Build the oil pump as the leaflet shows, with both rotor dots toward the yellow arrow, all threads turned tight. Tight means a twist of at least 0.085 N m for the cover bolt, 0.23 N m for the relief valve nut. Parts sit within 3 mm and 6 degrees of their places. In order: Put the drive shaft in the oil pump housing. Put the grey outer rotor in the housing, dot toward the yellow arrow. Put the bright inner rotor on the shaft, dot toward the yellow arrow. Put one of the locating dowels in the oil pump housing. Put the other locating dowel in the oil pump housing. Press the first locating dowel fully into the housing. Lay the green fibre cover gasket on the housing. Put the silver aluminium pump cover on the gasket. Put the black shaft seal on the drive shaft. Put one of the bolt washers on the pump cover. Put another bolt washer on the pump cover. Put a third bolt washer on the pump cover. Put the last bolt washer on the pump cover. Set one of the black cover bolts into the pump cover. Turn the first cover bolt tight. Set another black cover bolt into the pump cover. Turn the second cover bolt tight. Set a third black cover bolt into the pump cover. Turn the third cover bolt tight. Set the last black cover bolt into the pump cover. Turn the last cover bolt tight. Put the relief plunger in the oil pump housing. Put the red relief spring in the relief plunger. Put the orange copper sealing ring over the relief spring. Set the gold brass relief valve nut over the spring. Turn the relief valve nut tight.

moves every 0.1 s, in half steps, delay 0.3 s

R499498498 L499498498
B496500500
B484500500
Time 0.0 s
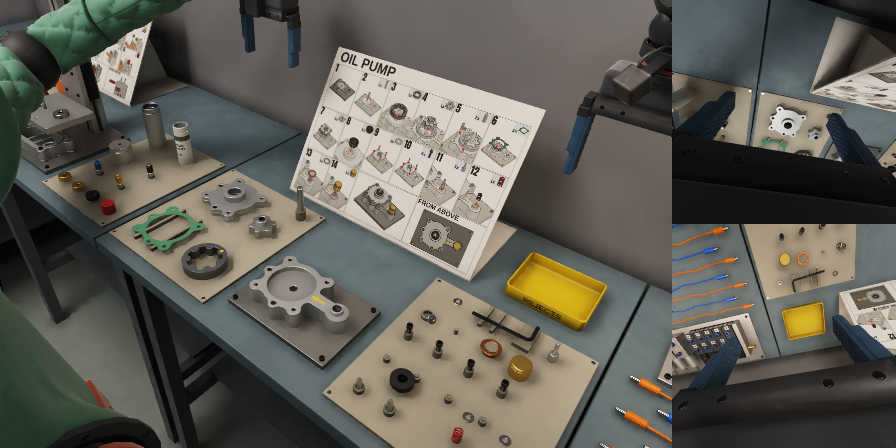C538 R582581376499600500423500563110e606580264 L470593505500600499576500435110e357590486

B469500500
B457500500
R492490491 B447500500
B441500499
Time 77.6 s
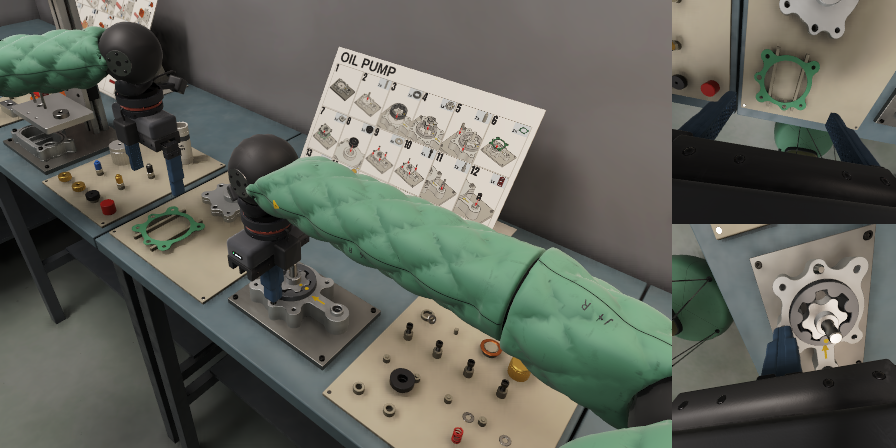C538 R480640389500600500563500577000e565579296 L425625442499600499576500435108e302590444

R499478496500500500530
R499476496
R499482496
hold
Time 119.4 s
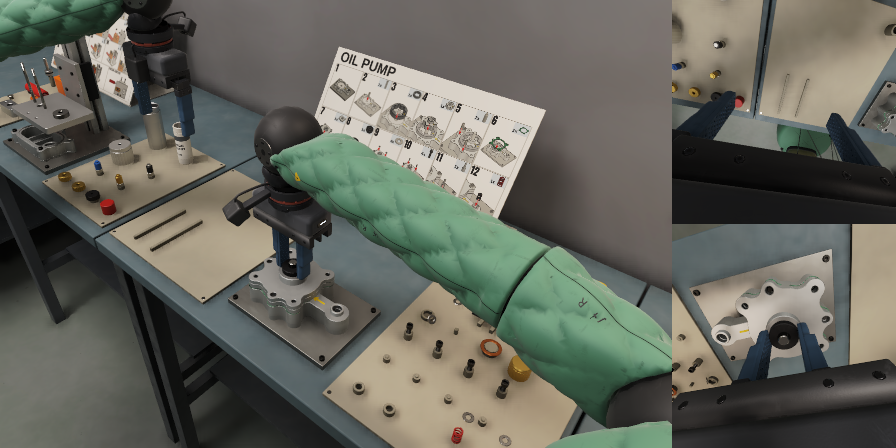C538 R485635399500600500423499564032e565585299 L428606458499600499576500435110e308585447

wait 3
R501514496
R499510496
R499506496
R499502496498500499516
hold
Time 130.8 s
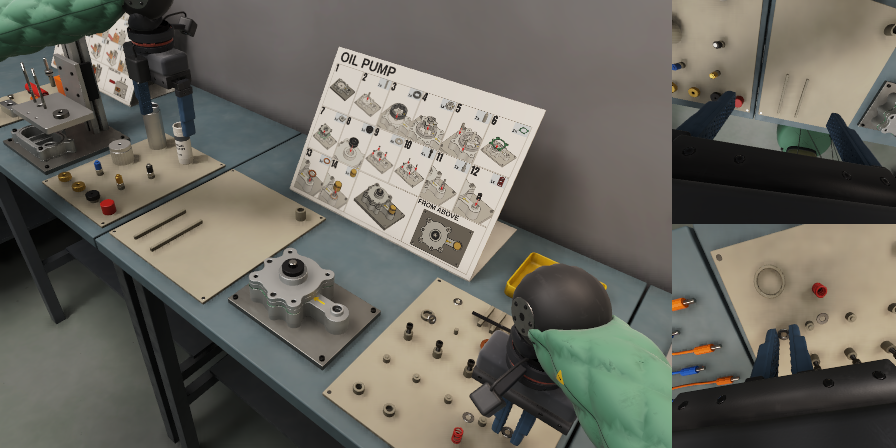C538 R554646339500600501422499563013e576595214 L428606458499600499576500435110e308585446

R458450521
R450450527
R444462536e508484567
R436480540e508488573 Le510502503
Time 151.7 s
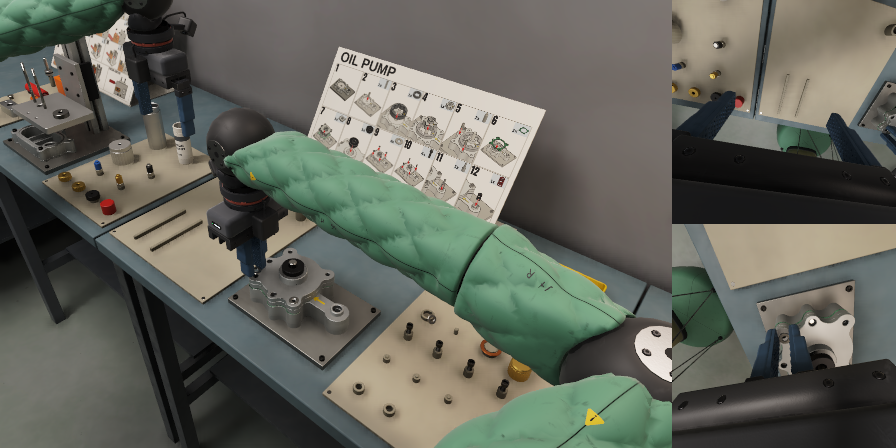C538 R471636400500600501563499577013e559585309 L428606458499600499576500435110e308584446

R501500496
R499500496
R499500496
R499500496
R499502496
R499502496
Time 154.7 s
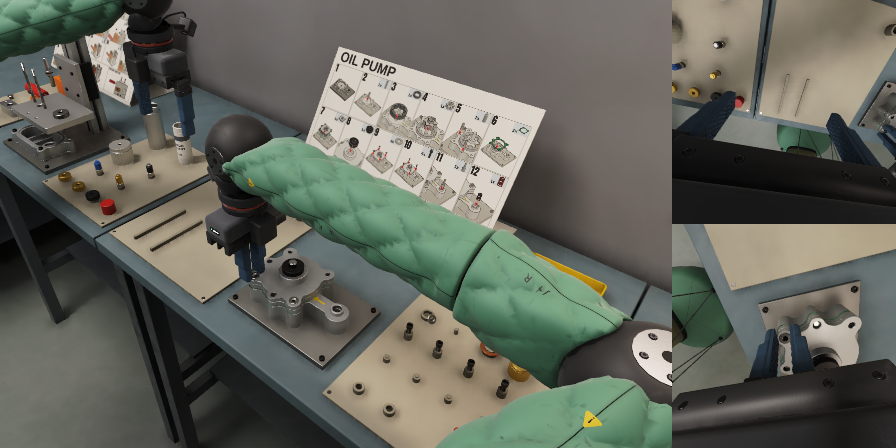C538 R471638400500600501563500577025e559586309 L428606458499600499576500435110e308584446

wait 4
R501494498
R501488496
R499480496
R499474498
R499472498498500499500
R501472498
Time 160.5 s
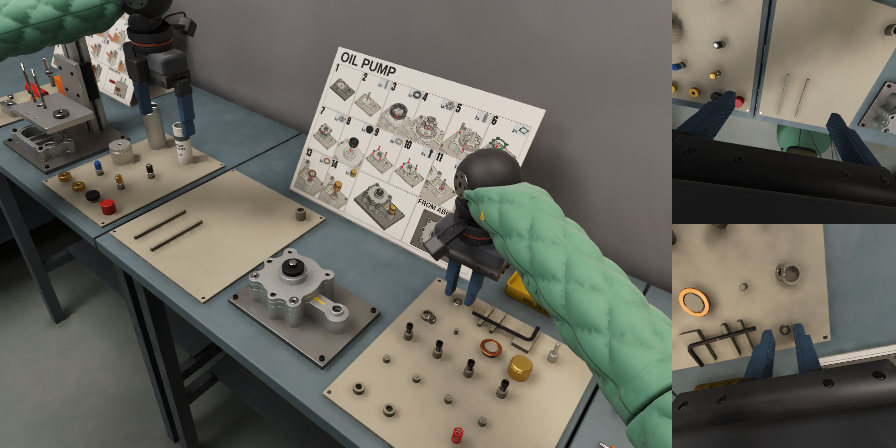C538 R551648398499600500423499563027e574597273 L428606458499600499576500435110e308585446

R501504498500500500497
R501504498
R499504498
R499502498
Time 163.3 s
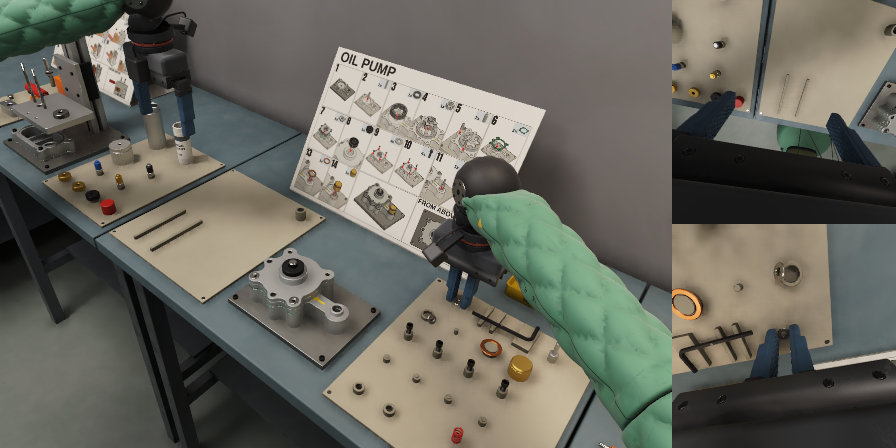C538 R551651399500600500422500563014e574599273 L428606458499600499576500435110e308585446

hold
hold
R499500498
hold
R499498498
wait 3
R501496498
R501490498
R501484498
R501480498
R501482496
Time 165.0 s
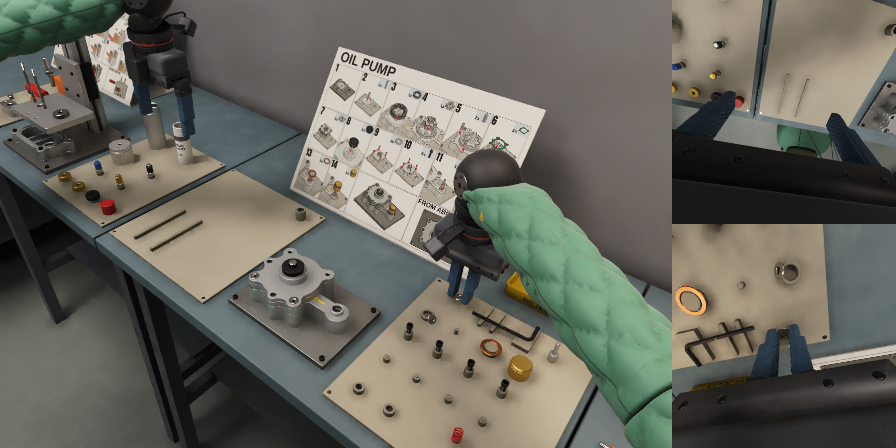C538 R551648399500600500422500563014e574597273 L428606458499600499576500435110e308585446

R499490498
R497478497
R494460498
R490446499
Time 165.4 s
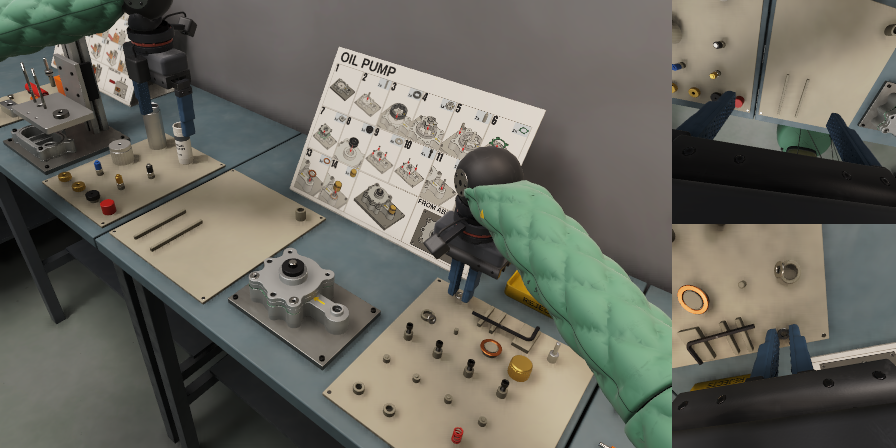C538 R551647399500600500422500563014e574597273 L428606458499600499576500435110e308585446

R473440499
R453444497
R434464498
R425482499
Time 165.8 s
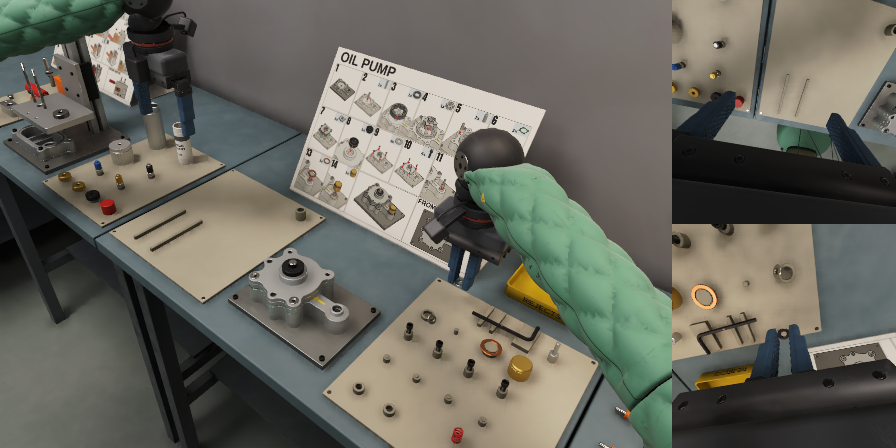C538 R548638399500600500423499563014e574593274 L428606458499600499576500435110e308585446

R421494498
R419494499
R417492499e486498540
R419492499e487496538 Le509504505
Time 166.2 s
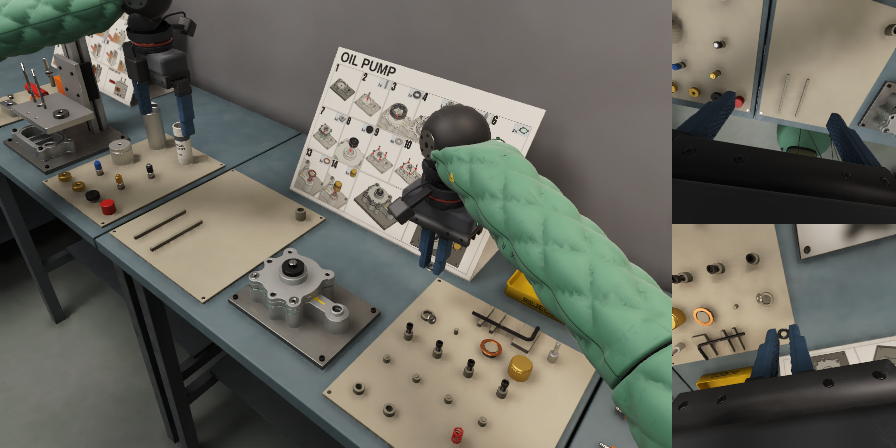C538 R534633399500600500423500563014e573591278 L428606458499600499576500435110e308585446

R419494499
R417492499
R418498497
R423496499
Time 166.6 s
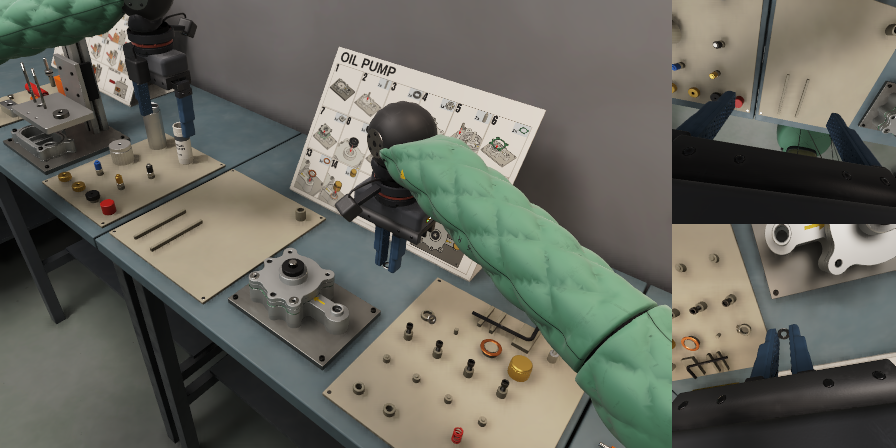C538 R517632400500600500422500563014e571589285 L428606459499600499576500435110e308584446

R438506499
R455520497
R478524498
R493518496
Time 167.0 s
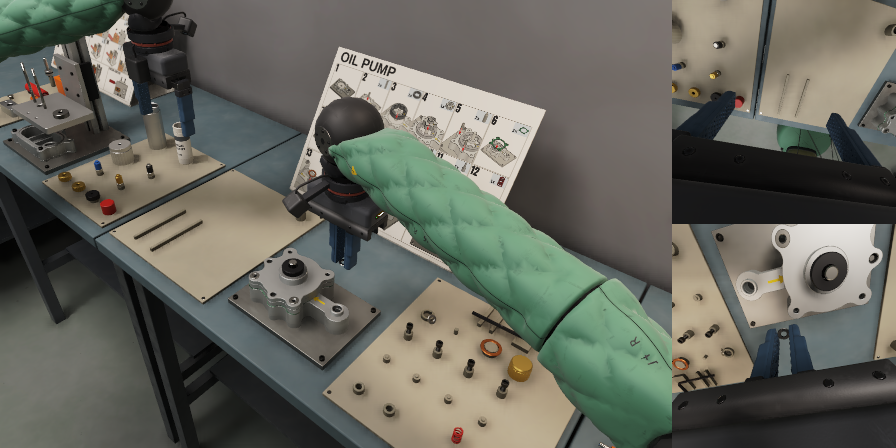C538 R501633400500600500422500563014e568590292 L428607458499600499576500435110e308585446

R499508496
hold
hold
hold
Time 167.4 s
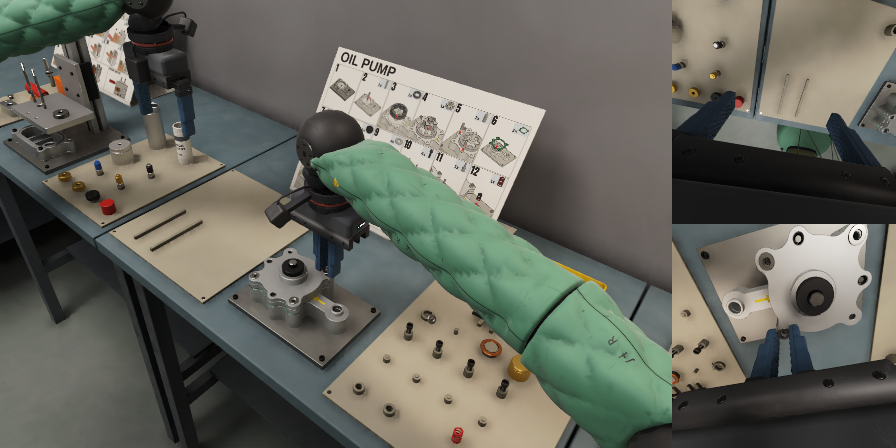C538 R498637399500600500423499563014e568592293 L428606458499600499576500435110e308585446

R501498498
R500500500
R500502500
hold
R501500498
R501502498
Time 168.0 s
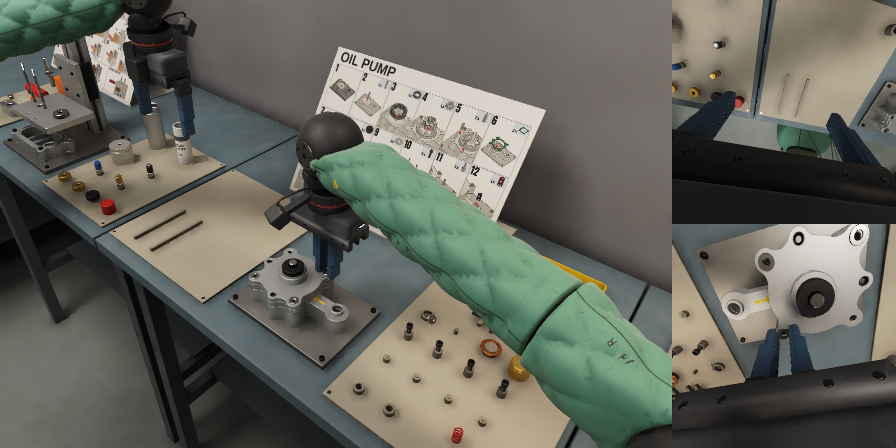C538 R498637400500600500423500563014e567592294 L428606458499600499576500435110e308585446

R501502498
R501502498
hold
hold
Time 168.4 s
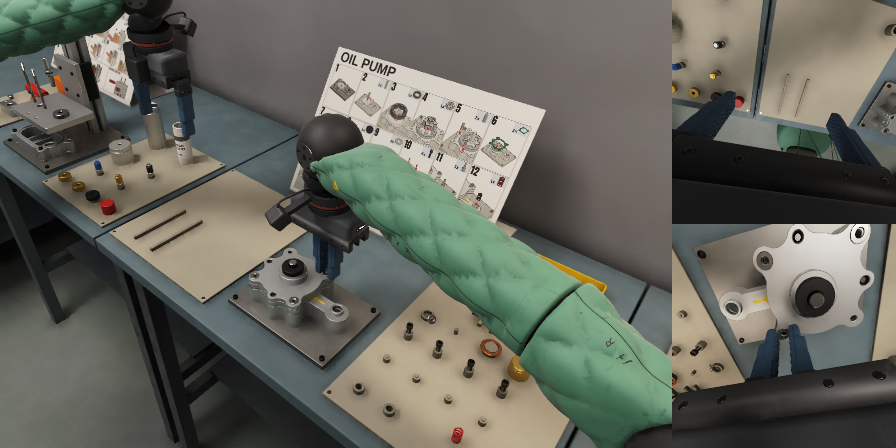C538 R498638400500600500423500563014e567593294 L428606458499600499576500435110e308585446

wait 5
R501498498500500500515
R501498498500500500508
hold
R499498498500500500497
hold
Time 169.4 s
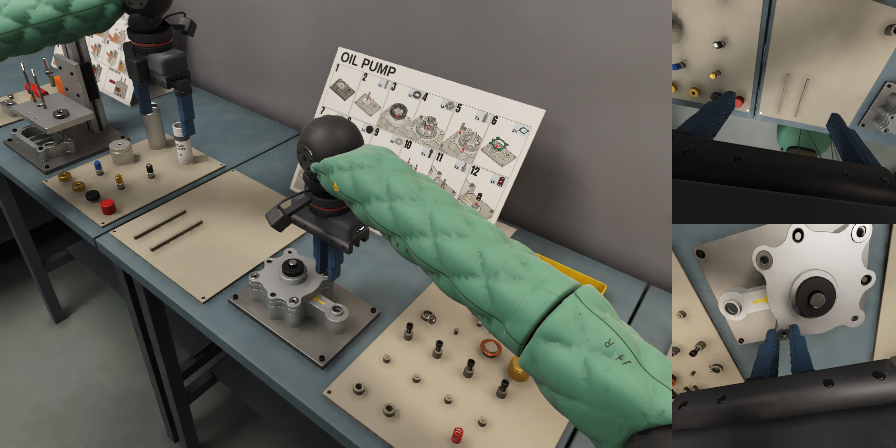C538 R499638400500600500423500563029e567593294 L428606458499600499576500435110e308585446

hold
R501498496500500500497
hold
hold
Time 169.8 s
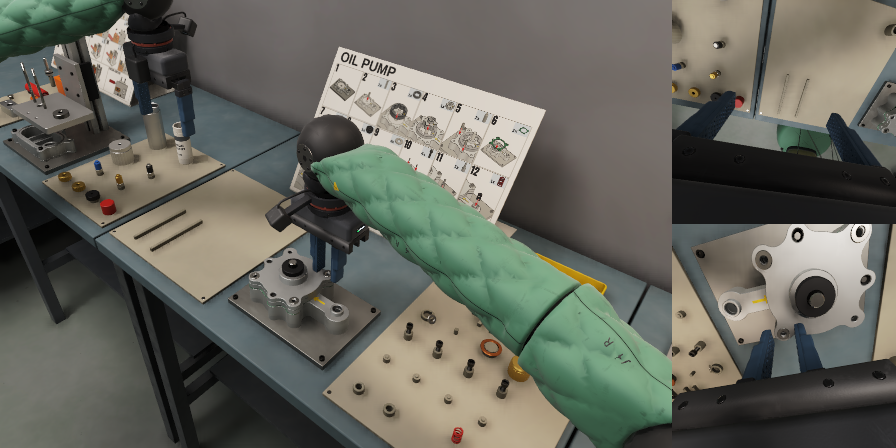C538 R498638400500600500423500563026e567593294 L428606458499600499576500435110e308585446

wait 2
R499488498
R501478498
R504464495500504500500
R509458492499508502500
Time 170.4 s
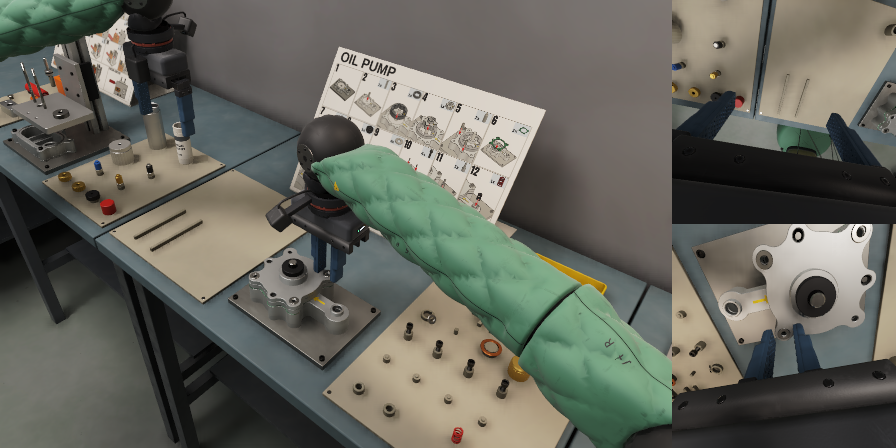C538 R498638400499600500423500563023e567593294 L428606458499600499576500435110e308585446

R515468490500518506500
R520484487500530508500
R525496484499536510500
R525496484499536510500
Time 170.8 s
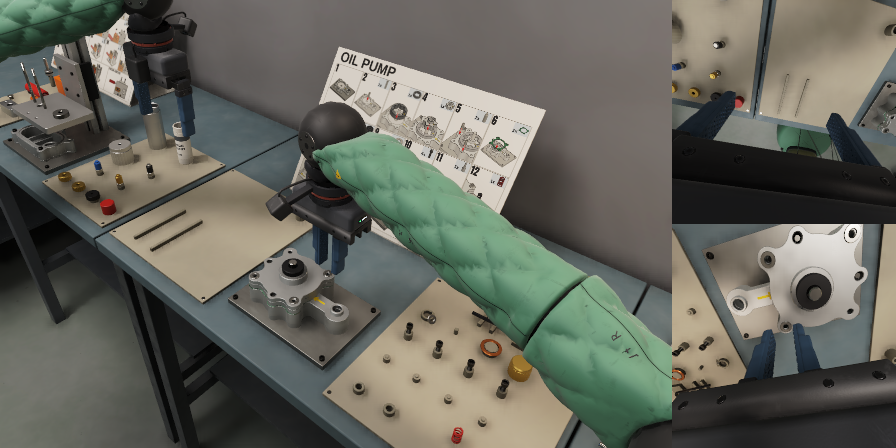C538 R500632399499600499425499566023e568590292 L428606458499600499576500435110e308585446

R526498483499538510500
R528496483499538510500
R528498483499538510500
R528498483499536510500
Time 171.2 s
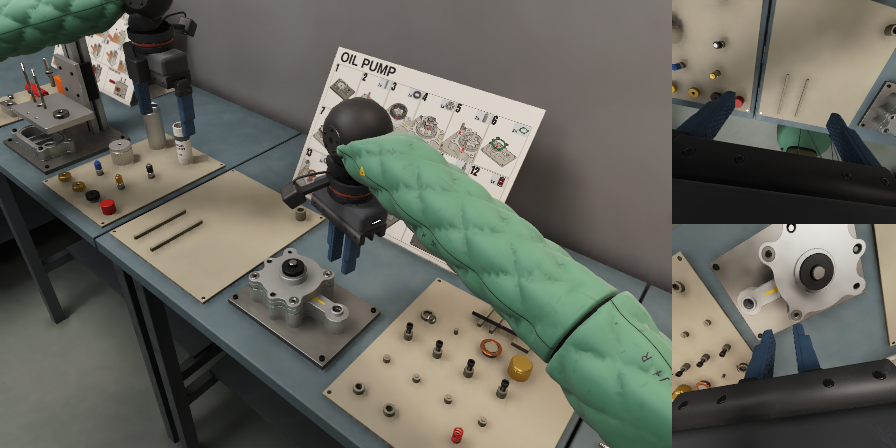C538 R505631397491600500444495583023e571592286 L428606458499600499576500435110e308585446

R528500483499536510500
R529498486499536510500e511508470
R529498486499538510500
R529496486499538510500
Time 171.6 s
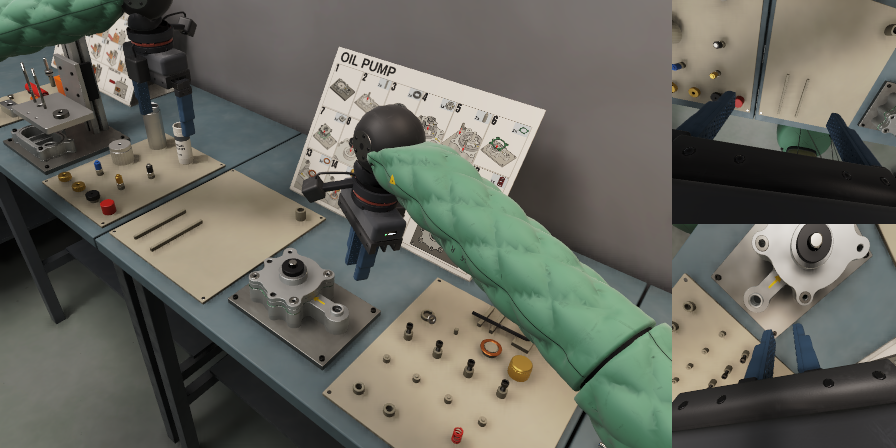C538 R510631394485599503468493595023e573595278 L428606458499600499576500435110e308585446

R527498485499536510500
R527496485499536510500
R527496485499536510500
R527498485501536511500
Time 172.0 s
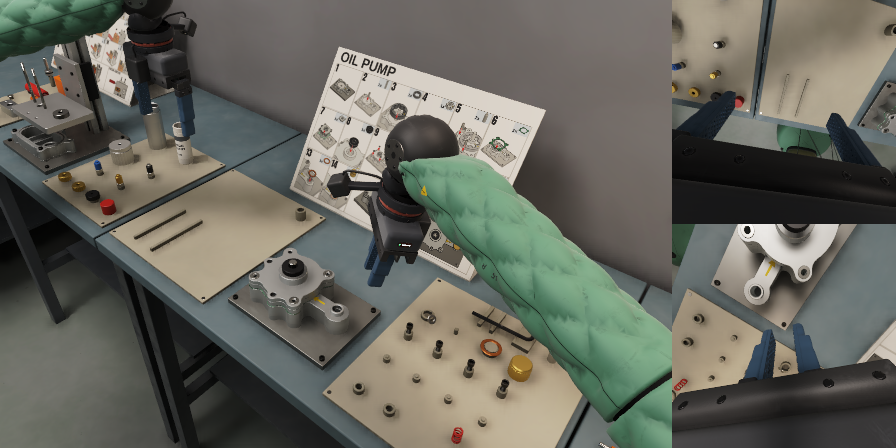C538 R517631392479597507495492600023e575595270 L428606458499600499576500435110e308585446

R529498486499538510500
R527498485499536510500
R527496485499536510500
R527498485500536508500
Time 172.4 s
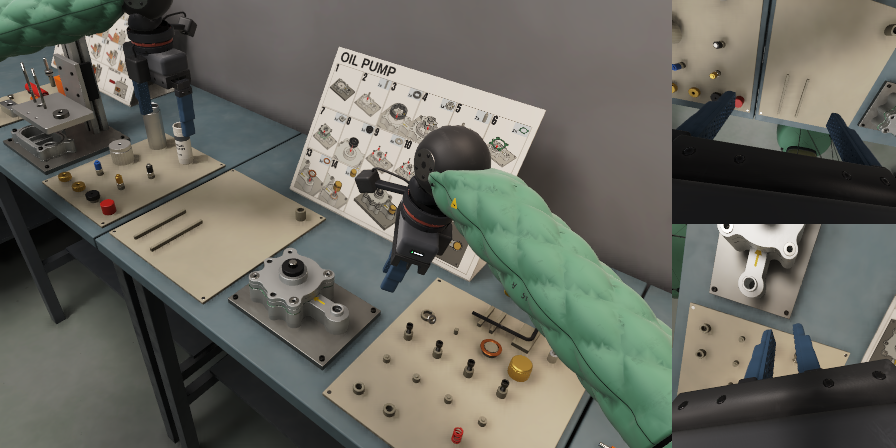C538 R523631389474596513522493597023e577597262 L428606458499600499576500435110e308585446

R529500487500538508500e505504470
R526502489501536511500e503506470 Le512504503
R526506489503536511500
R524508488507534512500
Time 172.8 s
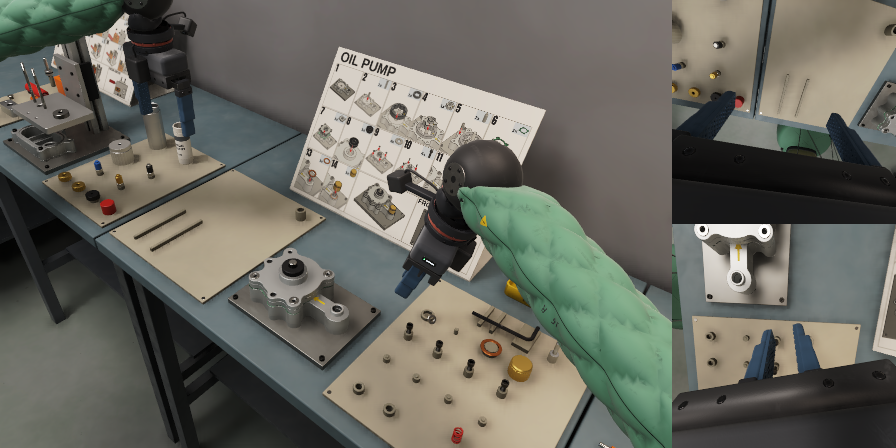C538 R529631387472594519547496588023e578598254 L428606458499600499576500435110e308585446

R526520489513532512500
R527520493515532513500
R524522495517532513500
R522524496517532513500
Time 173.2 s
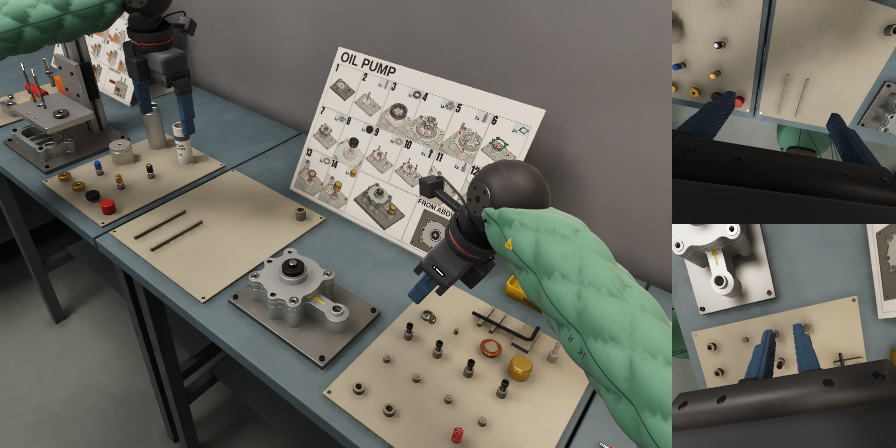C538 R534633385470591529568499573023e578601245 L428607458499600499576500435110e308585446

R522526496517532513500
R519526499516530511500
R508532507512522508500
R499536516507512504500
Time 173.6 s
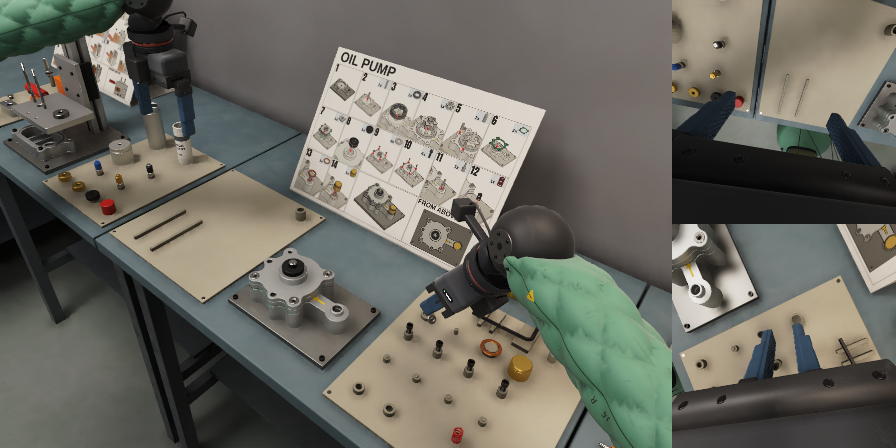C538 R540638384471584546583498555023e578606233 L428606458499600499576500435110e308585446

R493530517e500514523
R492520512
R496508505
hold
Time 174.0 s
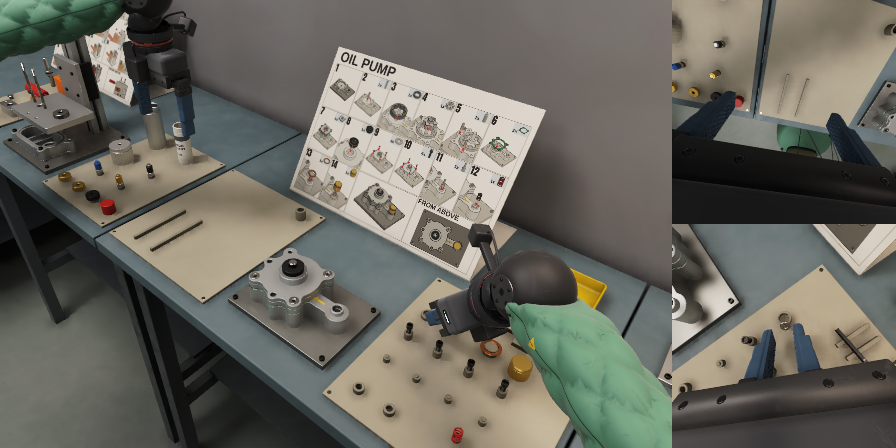C538 R541646386473579556590499544023e577610232 L428606458499600499576500435110e308585446

hold
hold
hold
hold
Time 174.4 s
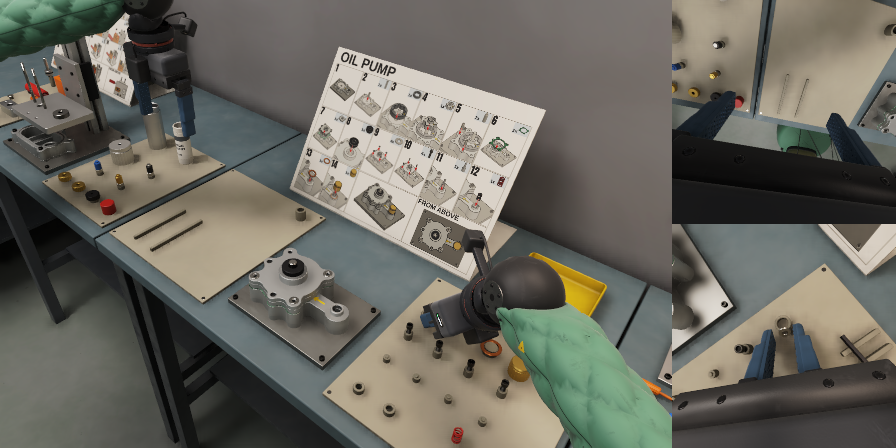C538 R541648388473579556590499544023e577610232 L428606458499600499576500435110e308585446

hold
R498496499
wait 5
R498500499
R498504501
R497504503
R497504503
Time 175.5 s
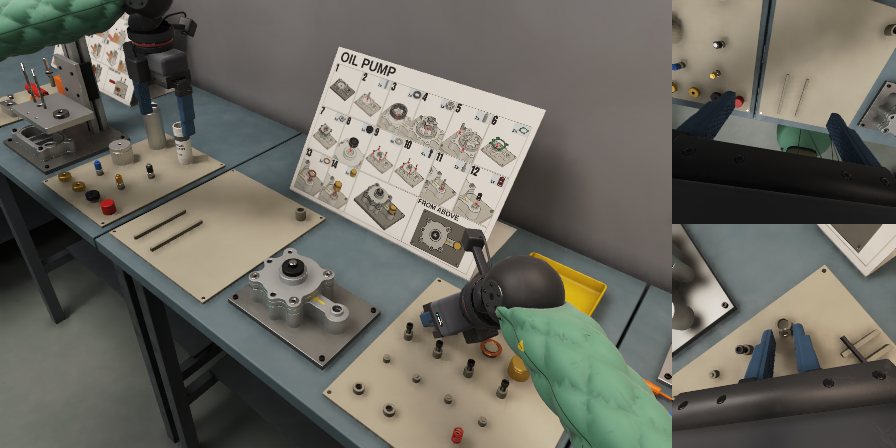C538 R541648388473579556590499544023e577610233 L428606458499600499576500435110e308585446

R497502503
R498502501
hold
hold
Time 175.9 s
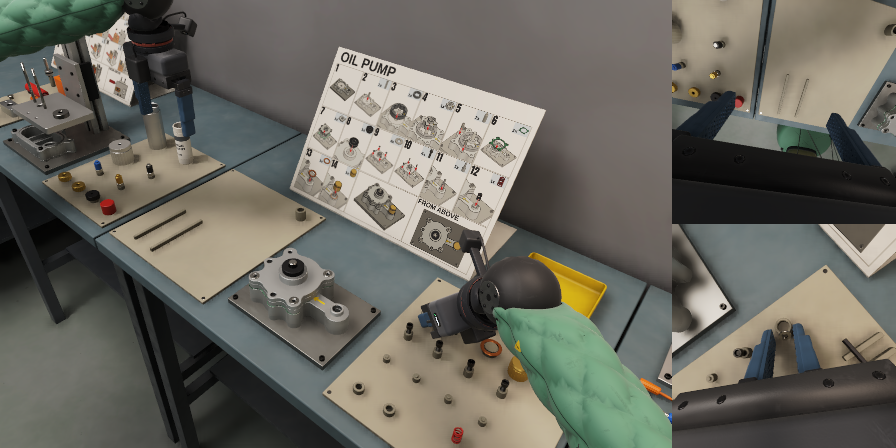C538 R540649389473579556590499544023e577611234 L428606458499600499576500435110e308585446

hold
hold
R500498500
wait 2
R499498498500500500497
hold
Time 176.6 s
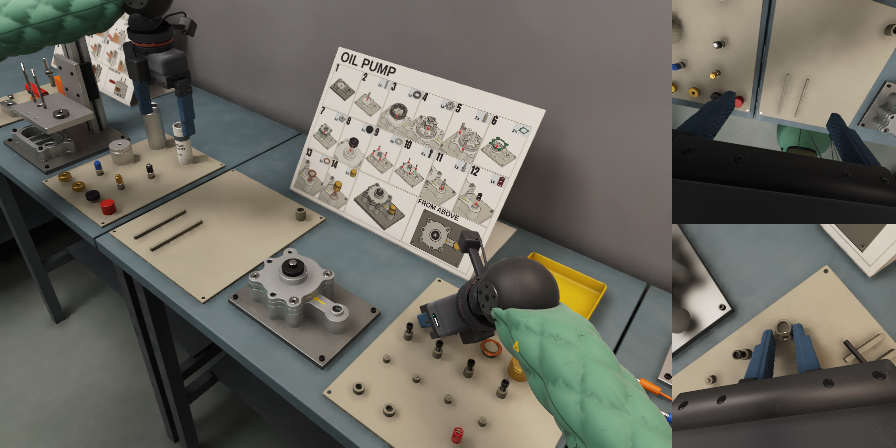C538 R540649389473579556590499544023e577611234 L428606458499600499576500435110e308585446

hold
R500498500502500501497
hold
R499498498500500500497
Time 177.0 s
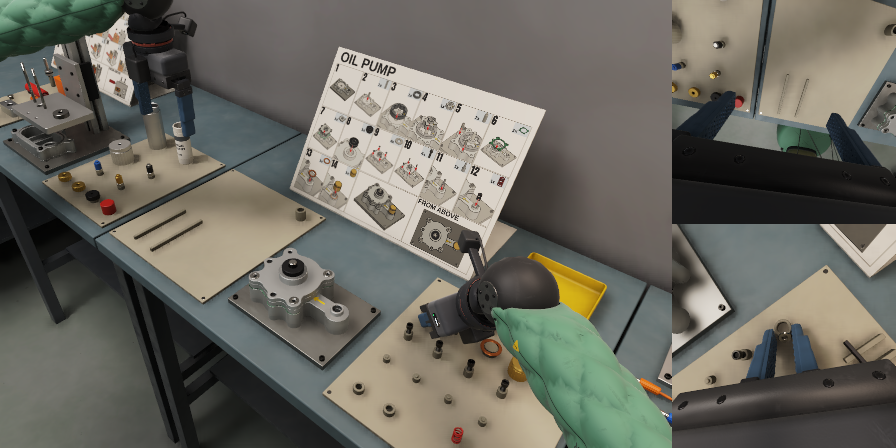C538 R540649389473579555590499544020e577611234 L428606458499600499576500435110e308585446

R499498498
R500500500500500500497
hold
hold
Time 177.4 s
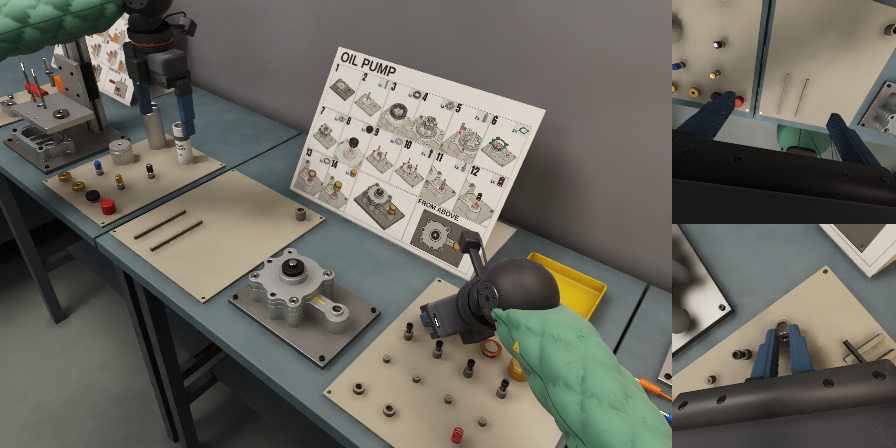C538 R540649389473579556590499544014e577611234 L428606458499600499576500435110e308585446

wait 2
R501498498
hold
R501496498
R501492496
R502490494
R500488492
R502488492
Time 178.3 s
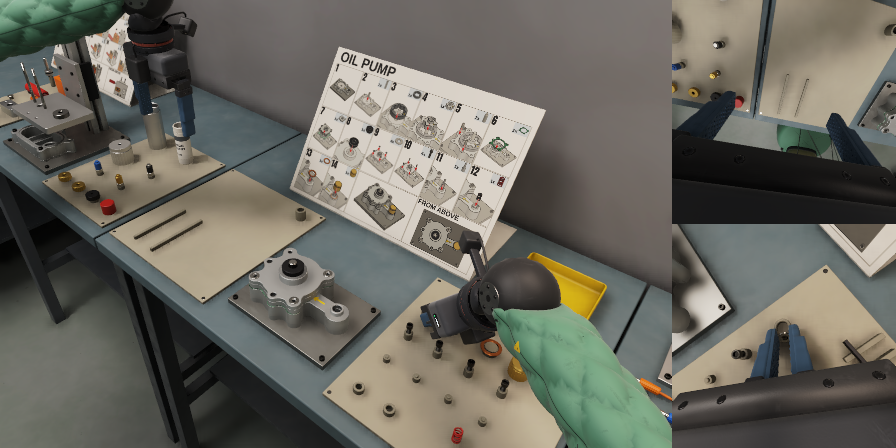C538 R540649389473579556590499544013e577611233 L428606458499600499576500435110e308585446

R502490492
R502492494
R502492494
R501492496
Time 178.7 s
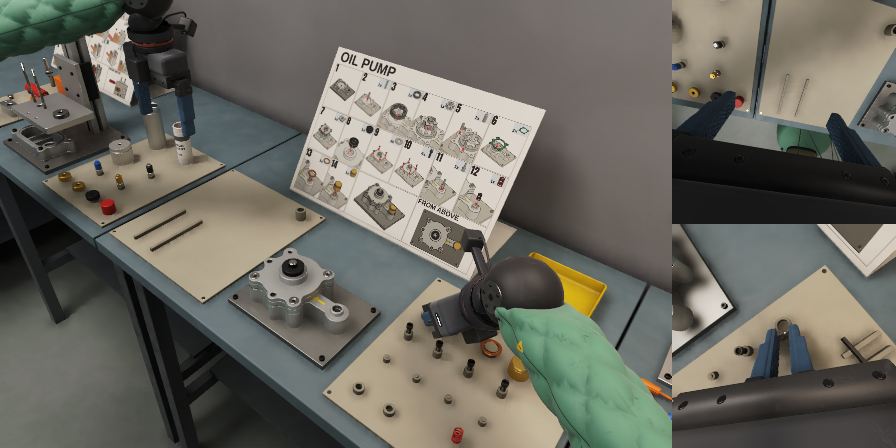C538 R541647388473579556590499544013e577611232 L428606458499600499576500435110e308585446

hold
hold
R501496498
hold
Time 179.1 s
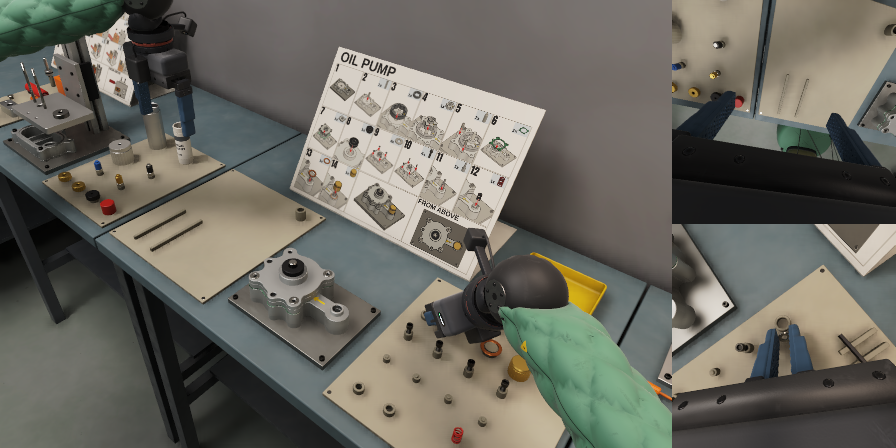C538 R541646387473579556590499544013e577610232 L428606458499600499576500435110e308585446

hold
R497492497498500499500
R495486496495500496500
R492474498489498495500
R488462499484498491500
R483454501478498489500
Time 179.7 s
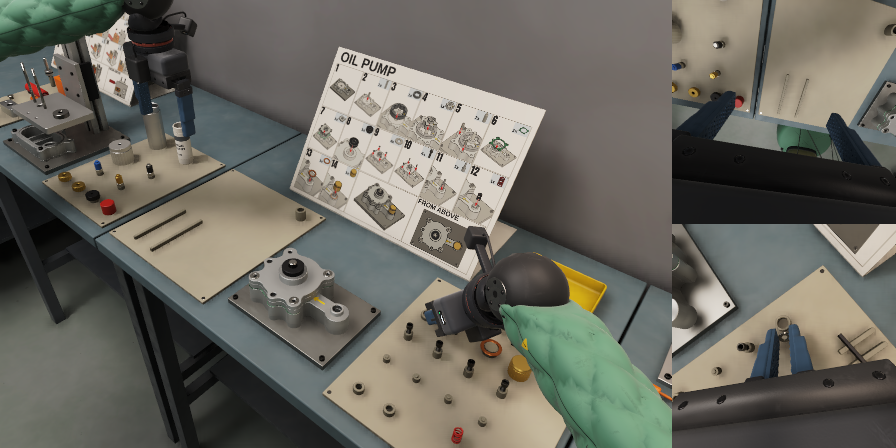C538 R541645387474580555590499544013e578609232 L428606458499600499576500435110e308585446

R478452504477498487500
R468456509476498489500e499458575
R454466516478498489500e497460582 Le510504503
R441478524482498491500
